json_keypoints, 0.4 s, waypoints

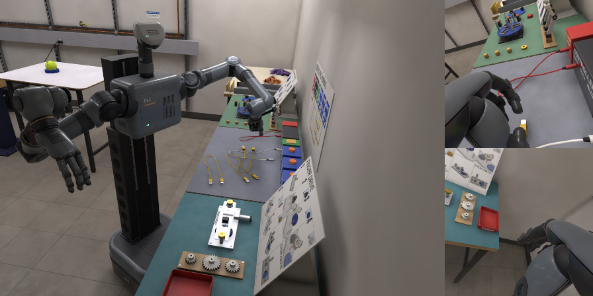R 370 -526 316, 0 0 -100, 100 0 0, 96, tips 17 -13 122, 29 106 123, 6 107 125, -18 107 121. L 388 446 120, 22 19 -96, 78 -62 6, 9, tips 17 -29 108, 26 -64 109, 6 -44 75, -13 -41 66. Base. Camera 1127 -828 789, -54 70 -46, 78 63 4
{"right": {"points": [370.5, -525.7, 435.6, 312.4, -525.7, 315.6, 428.4, -525.7, 315.6], "thumb": [16.9, -12.6, 122.0], "index": [29.1, 106.0, 123.5], "middle": [5.6, 106.9, 124.6], "ring": [-18.0, 106.8, 121.1]}, "left": {"points": [361.9, 423.9, 235.3, 399.2, 437.5, 121.1, 376.4, 455.4, 119.5], "thumb": [17.0, -28.5, 107.6], "index": [25.5, -64.2, 109.4], "middle": [5.6, -43.8, 75.0], "ring": [-13.2, -40.7, 66.1]}, "base": [0.0, 0.0, 0.000]}

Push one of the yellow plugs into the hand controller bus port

{"left": {"points": [362.6, 423.8, 235.1, 409.3, 430.0, 121.5, 367.5, 462.8, 118.6], "thumb": [16.5, -7.7, 122.5], "index": [27.5, -88.7, 124.6], "middle": [5.6, -43.8, 75.2], "ring": [-13.2, -40.7, 66.2]}}
